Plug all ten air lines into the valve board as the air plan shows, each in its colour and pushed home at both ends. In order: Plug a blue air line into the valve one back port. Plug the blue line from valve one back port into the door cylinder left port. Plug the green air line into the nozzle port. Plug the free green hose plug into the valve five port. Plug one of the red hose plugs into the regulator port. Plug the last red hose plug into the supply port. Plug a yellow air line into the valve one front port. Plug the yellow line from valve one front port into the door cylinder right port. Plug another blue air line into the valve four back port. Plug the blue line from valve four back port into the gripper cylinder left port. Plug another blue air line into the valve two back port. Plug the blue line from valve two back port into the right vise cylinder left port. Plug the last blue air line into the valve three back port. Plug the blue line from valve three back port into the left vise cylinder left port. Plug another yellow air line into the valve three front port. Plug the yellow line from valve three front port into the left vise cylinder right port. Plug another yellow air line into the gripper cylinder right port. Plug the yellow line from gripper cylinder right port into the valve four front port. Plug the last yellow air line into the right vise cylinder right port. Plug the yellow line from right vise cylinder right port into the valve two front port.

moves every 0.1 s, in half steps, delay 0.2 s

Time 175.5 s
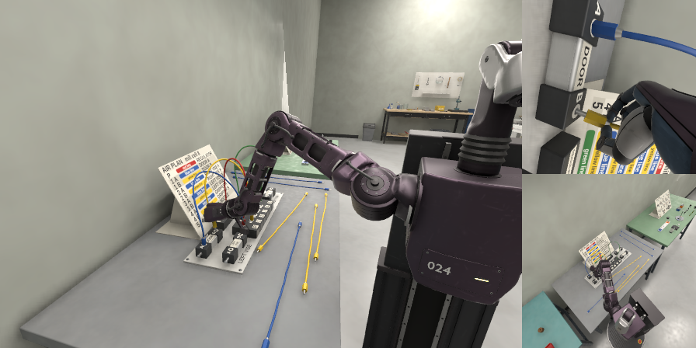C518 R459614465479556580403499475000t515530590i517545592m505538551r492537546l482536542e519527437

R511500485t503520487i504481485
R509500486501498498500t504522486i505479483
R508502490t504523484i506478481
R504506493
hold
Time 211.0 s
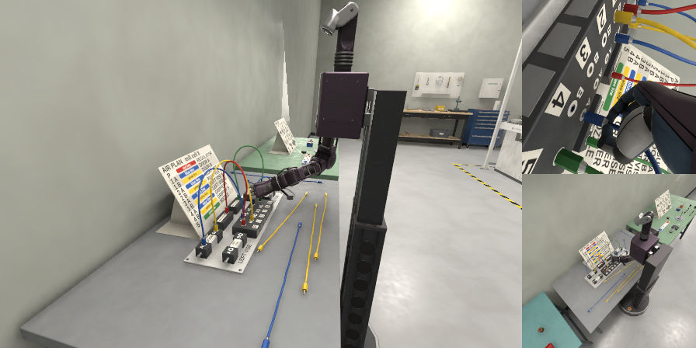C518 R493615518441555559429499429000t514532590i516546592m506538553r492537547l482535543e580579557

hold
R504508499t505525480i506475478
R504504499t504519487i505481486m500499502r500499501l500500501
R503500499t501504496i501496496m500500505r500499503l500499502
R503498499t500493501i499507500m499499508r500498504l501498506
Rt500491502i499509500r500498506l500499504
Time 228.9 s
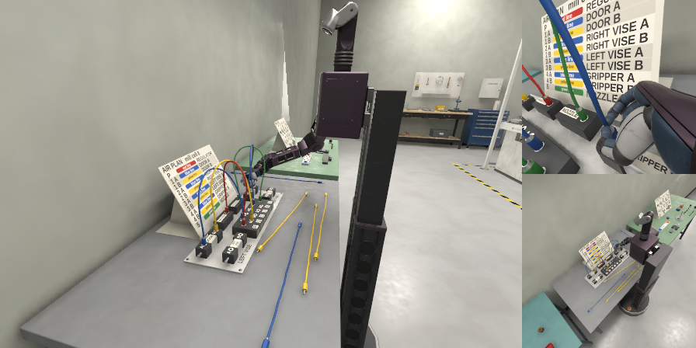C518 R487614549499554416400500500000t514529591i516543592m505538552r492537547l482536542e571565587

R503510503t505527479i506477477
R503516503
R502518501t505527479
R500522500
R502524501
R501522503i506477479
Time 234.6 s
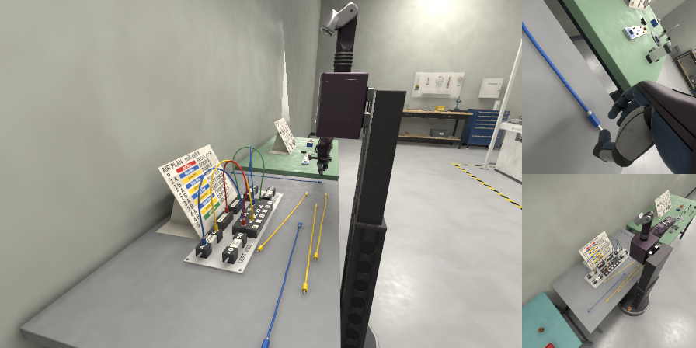C518 R592620614513599494512505599009t514524591i514555591m506536562r492534556l482533550e606516613

R510506509504510495500
hold
R498498499
hold
hold
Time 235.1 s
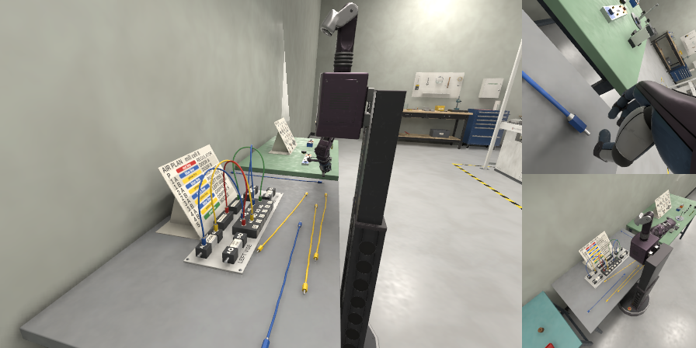C518 R597623619517598496527499596009t514524591i514555591m506536562r492534556l482533550e608519611

R489508501
R480520504
R468536506499500502500
R462546506
R467546504
R479538501
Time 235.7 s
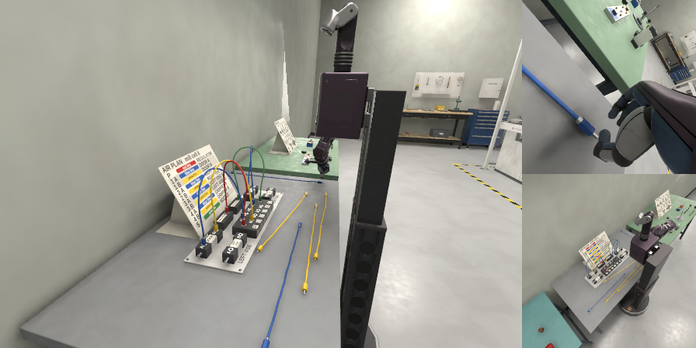C518 R594626620517598496527499596009t514524591i514555591m506536562r492534556l482533550e610524609

R492524499
R496514499
hold
hold
Rt500504500i500496501
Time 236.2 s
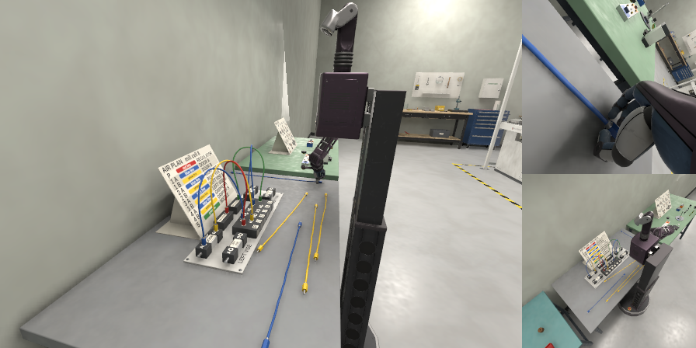C518 R589634620517598495527500596009t514524591i514555591m506536562r492534556l482533550e611534605

hold
Rt500504500i500495501
Ri500495500
Rt500497500i500497500
Rt501501498i501497498r500500499l500500499
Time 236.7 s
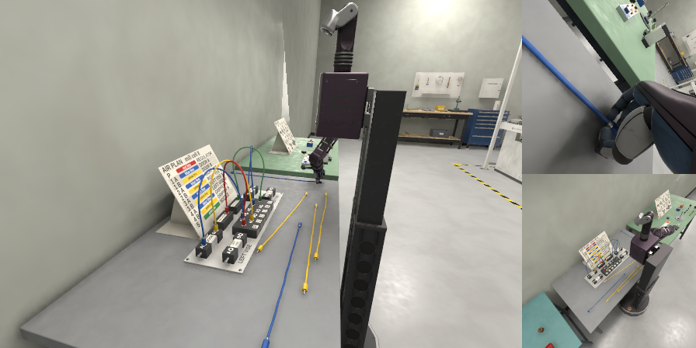C518 R589634621517598496527499596004t514527591i515551592m506536562r492534556l482533550e611534605

Rt501506497i501493497m500500498r500500497l500500498
Rt501510495i502491495m500500497
Rt500505498i501496498l500500498
Rt500503499i500498499m500500497r500500498l500500498
Rr500500498
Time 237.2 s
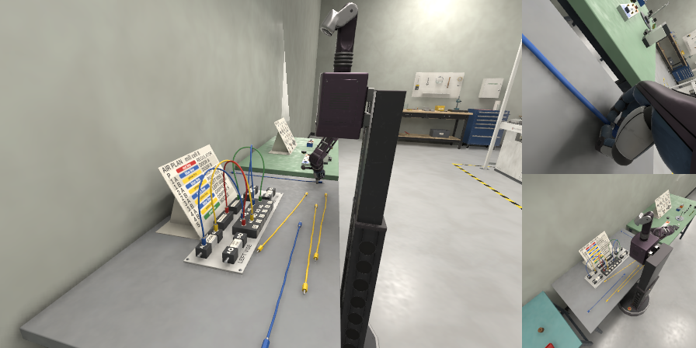C518 R589635620517598496527500596000t515529589i516546590m506536560r492534553l482533548e612535605

Ri500497499m500500497r500500498l500500498
Rr500500498
hold
R498496499t500507497i501494497m500501498r500501498l500501498
R499492497t501510495i502490495
R497482501t501511495m500501498r500501498
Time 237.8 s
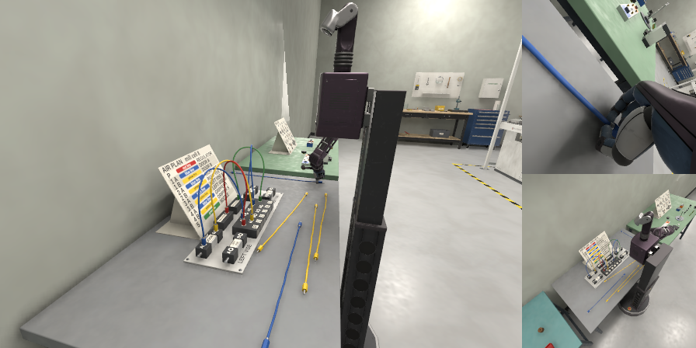C518 R589635620517598496527500596000t515529590i516547591m506536556r492534550l482533545e612535605

R494468504496496501500m500501498l500501499
R485452514492490499500
R473438525485482499500t501511495i502490495r499501499
R460432531481474500500
R452430531479468501500t501512494i502489494
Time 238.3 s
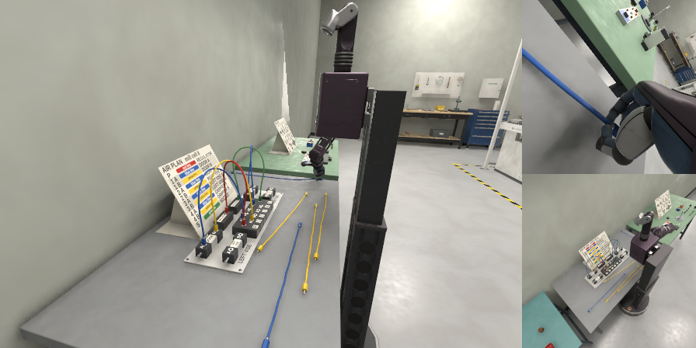C518 R588629622517598494524502597000t515530590i516546591m506538553r492535548l482535543e610528608

R446436516481466506500
R441442500483466513500t501513493i502488493
R440456476487468521500t501512494i501489494
R443468456491470527500
R447482436498474531500
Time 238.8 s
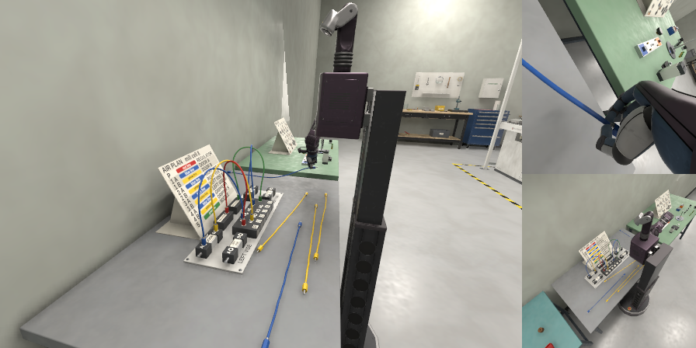C518 R577613627516597483499517598000t515530590i516545591m506538553r491536547l482535543e596504617

R450492422503478535500t502514492i501487491
R452504408504482539500t502517490i501485489
R452510402504484539500t502519489i502483488
R454512396505486542500t503521487i504482486
R455512395505490542500t503522485i504480484
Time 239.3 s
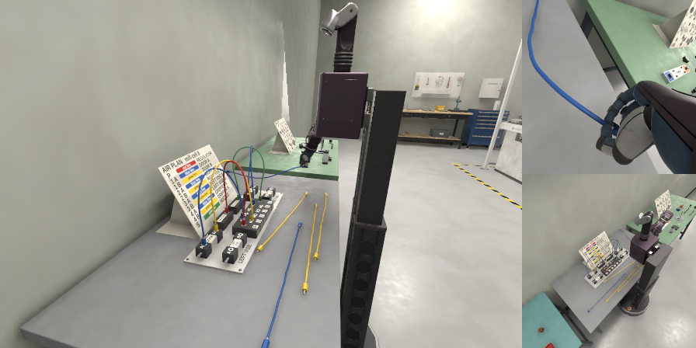C518 R563609611494598483473515595000t515530590i517545591m506538553r491536547l482535543e597504616

R454512390503490541500t504523483i505479482
R454508390500490538500i505479483
R453504388498490539500
R452500389494492536500
R452496389491492533500
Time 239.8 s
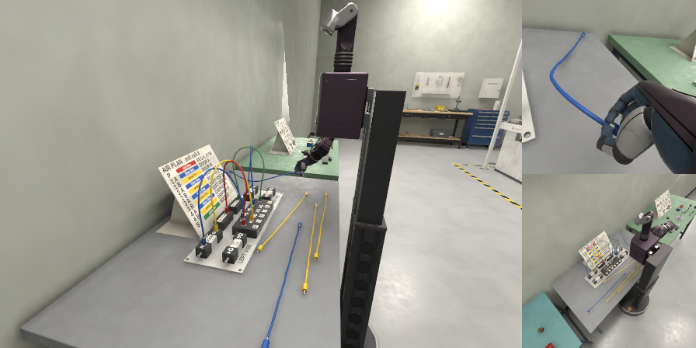C518 R551612586463592484461501592000t515531590i516545591m506538553r491536547l482535543e610528608

R450490391487490532500
R450484391486490531500
R451480393482492528500e503562440
R450474395479492525500t504523483e495556444
R448470396476492522500e488554446
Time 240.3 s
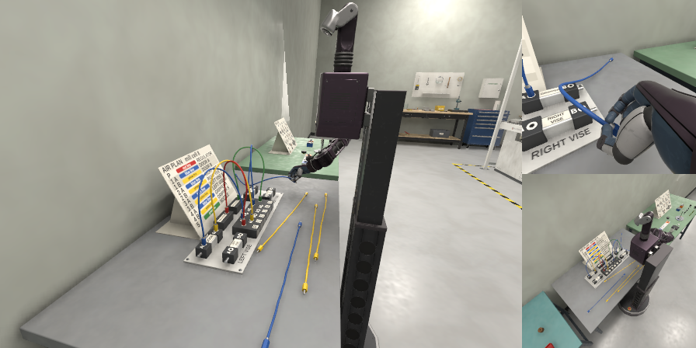C518 R539609559441576474455496589000t515531590i516545591m506538553r491536547l482535543e617548592

R446470396477490520500e485554444
R443470397477490520500e476554444
R440474400480488517500e466552443
R433478402481488513500e456552441
R428486407488484511500e443552443
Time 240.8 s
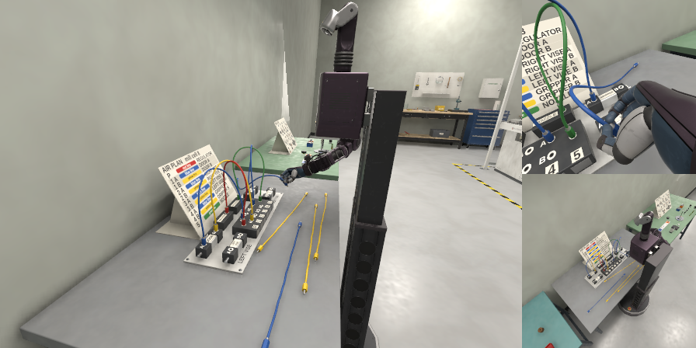C518 R526602533431558457450503586000t514531590i516545591m506538553r491536547l482535543e614563577

R420496410493482508500e431548448
R413508419501480504500e416544454
R408518428508478501500e406536461
R419526446513480498500e413526471
R436524464516484497500e428514483
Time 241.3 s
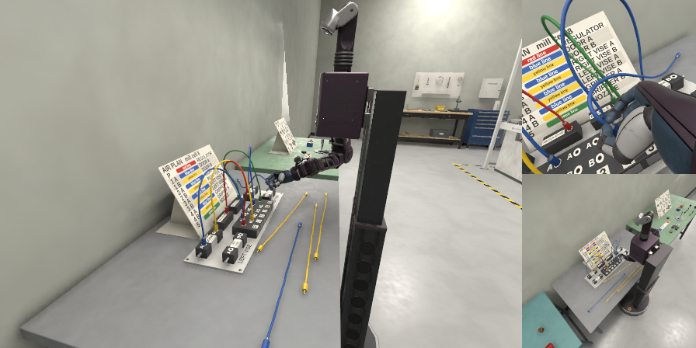C518 R508599510432548444439506579000t514531590i516545591m506538553r491536547l482535543e600575563

R460518481512490496500
R482510492
Rt504522484i505480484l500500499
R501500498500498500500t503518488i504483488m500500499r500501499
Rt502513492i503487492m500500498r500501498
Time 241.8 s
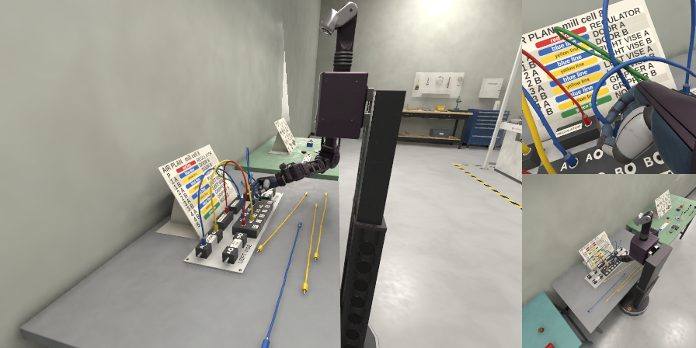C518 R495604501440554442430500572000t515531590i516545591m506538553r491536547l482535543e585579558

Rt501512494i502489494m500500499r500501499
hold
Rt502513493m500500501
R498502499
hold
